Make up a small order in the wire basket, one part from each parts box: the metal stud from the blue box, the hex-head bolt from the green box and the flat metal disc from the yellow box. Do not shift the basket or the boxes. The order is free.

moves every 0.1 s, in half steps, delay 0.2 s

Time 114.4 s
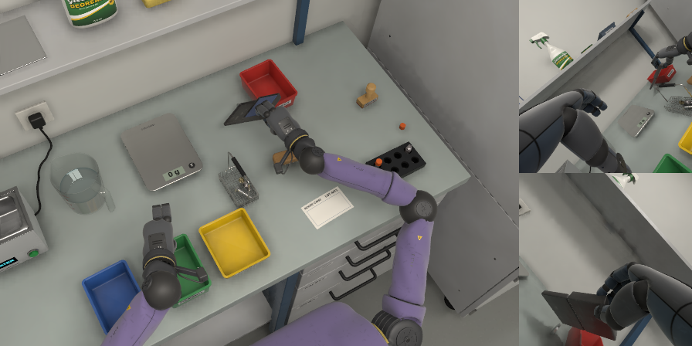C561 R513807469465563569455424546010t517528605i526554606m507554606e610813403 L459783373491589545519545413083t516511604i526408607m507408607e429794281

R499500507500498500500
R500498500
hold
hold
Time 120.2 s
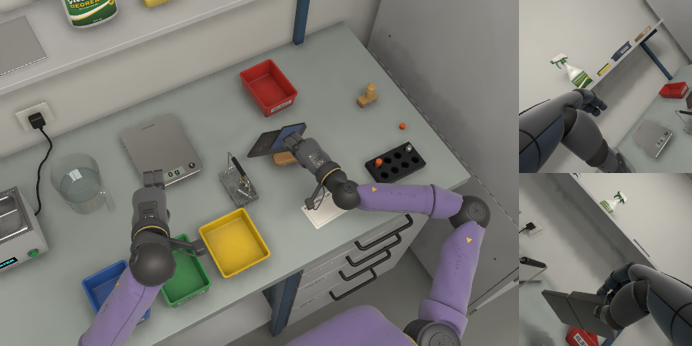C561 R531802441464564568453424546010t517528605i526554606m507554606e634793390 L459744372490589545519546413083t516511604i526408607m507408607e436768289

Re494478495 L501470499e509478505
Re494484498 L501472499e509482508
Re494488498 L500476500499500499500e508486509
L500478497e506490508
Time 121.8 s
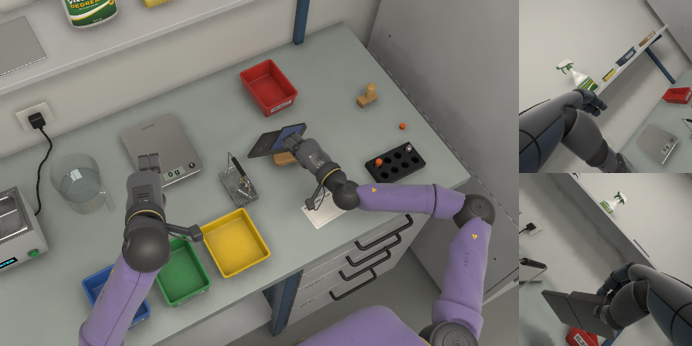C561 R531801440464564568453425546010t517528605i526554606m507554606e633787388 L459732373491589544519545413083t516511604i526408607m507408607e439760292

Re496542502
R500496497e494544500
Re492542501
R500496497e490544499
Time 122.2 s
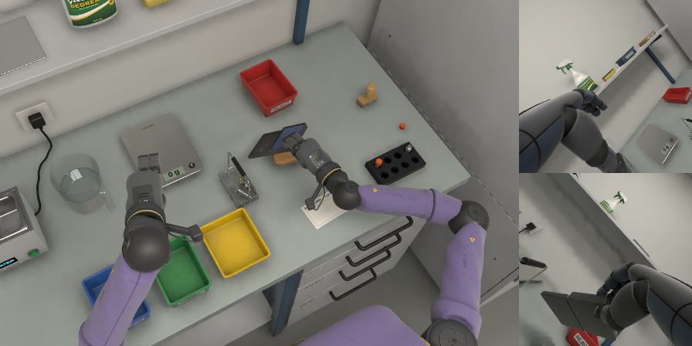C561 R531801441464564568453425546010t517529605i526554606m507554606e633796388 L459732373491589544519545413083t516511604i526408607m507408607e439760292

Re489544498
Re487544497
Re484546497
R500496497e483546495
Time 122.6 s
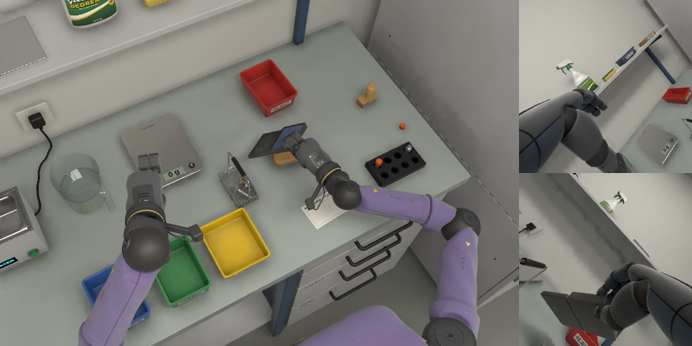C561 R531801441464564568453425546010t517529605i526554606m507554606e632805388 L459732373491589544519545413083t516511604i526408607m507408607e439760292

Re480546496
Re480546493
R500496497e475548492
R500494497503500500500e472548489
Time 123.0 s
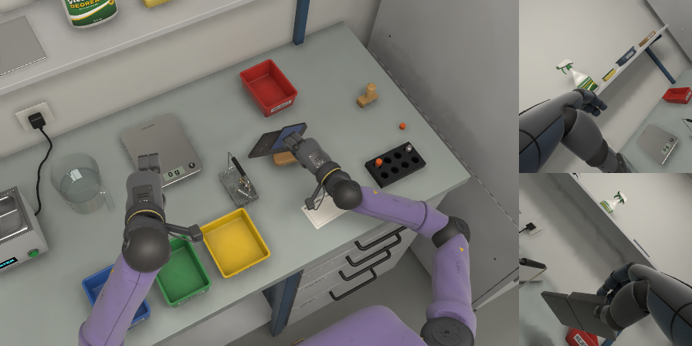C561 R531801441464564568453425547010t517529605i526554606m507554606e629815387 L459732373491589544519545413083t516511604i526408607m507408607e439760292

R508492497e482536490
R522484493501500501500e507512493
R538476488
R553472483503498505500
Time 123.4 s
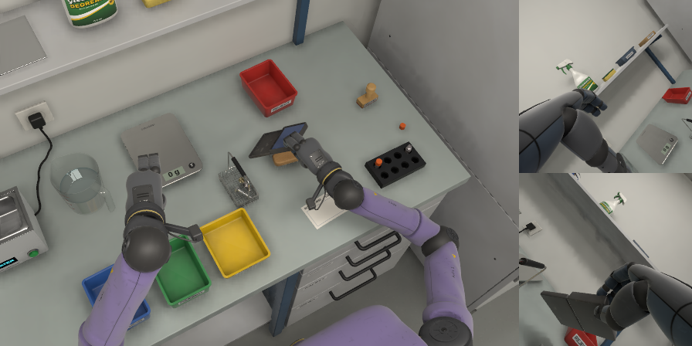C561 R532801440464564568453424546010t517529605i526554606m507554606e625824385 L459732373491589544519545413083t516511604i526408607m507408607e439760292

R558474479505494507500
R558478477506494508500
R555482477505494510500
R550486477505494510500
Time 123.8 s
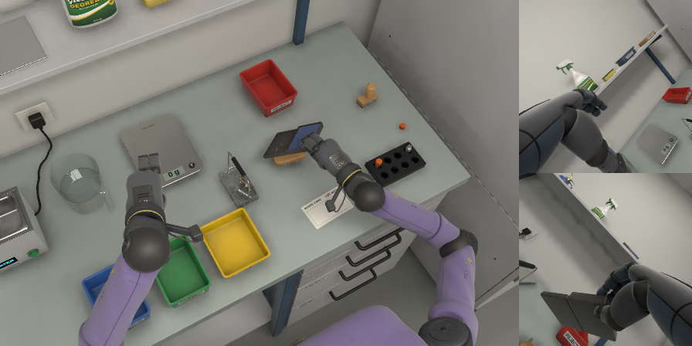C561 R543796437459561568455422543010t517529605i526554606m507554606e635823382 L459732373491589544519545413083t516511604i526408607m507408607e439760292

R545490476505494510500
R542494476506492511500
R540494476508492509500
R538496478506494508500
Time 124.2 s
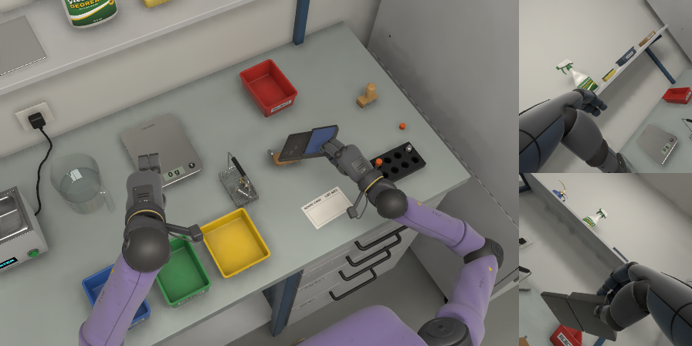C561 R554793432452555569459417538010t517529605i526554606m507554606e649821375 L459732373491589544519545413083t516511604i526408607m507408607e439760292

R535498478505494510500t503524490
R534500477505494510500
R534502477506494508500
R533502478508492509500
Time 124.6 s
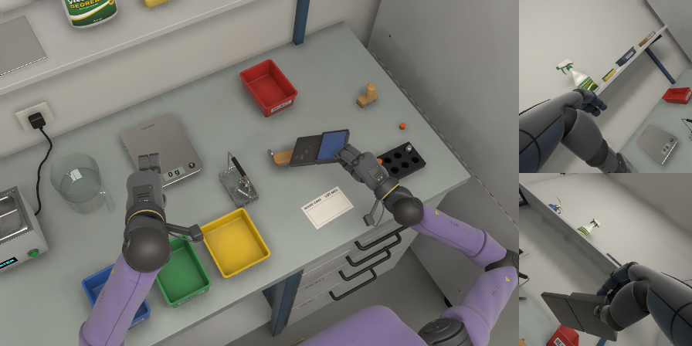C561 R562793428445548568464412532010t517528605i526554606m507554606e660819367 L459732373491589544519545413083t516511604i526408607m507408607e439760292

R530502478506492511500
R530506478505494510500
R530506478505494510500
R531506477506494511500
